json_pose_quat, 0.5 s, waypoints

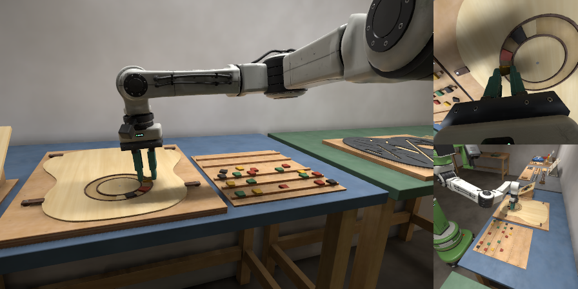R 814 190 35, -3 -10 -99, 28 95 -11, 22. Base. Camera 167 315 295, 87 -42 -27, -43 -90 4
{"arm": {"position": [0.814, 0.190, 0.035], "rotation": [0.008, -0.144, -0.988, 0.054], "gripper": 0.022}, "base": [0.000, 0.000, 0.000]}

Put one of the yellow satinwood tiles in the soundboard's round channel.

{"arm": {"position": [0.812, 0.191, 0.028], "rotation": [0.005, -0.145, -0.988, 0.051], "gripper": 0.012}}
